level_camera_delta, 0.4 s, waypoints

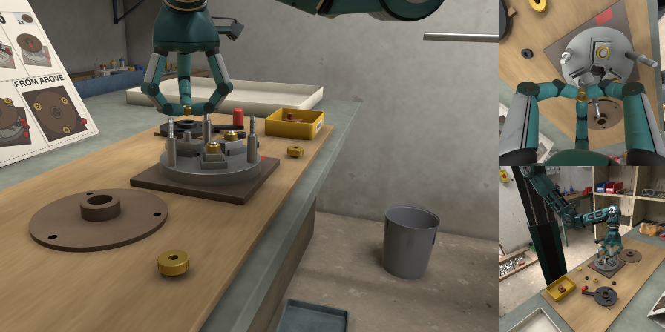R -87 137 600, 0 100 0, 21 0 -98, 15, tips 0 -16 135, 13 7 136, -14 8 136. Base. Camera 237, 1 34 94, 100 -2 0

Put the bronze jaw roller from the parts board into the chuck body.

R500511500500500500485t500504497i494496496m507497496 B500500500
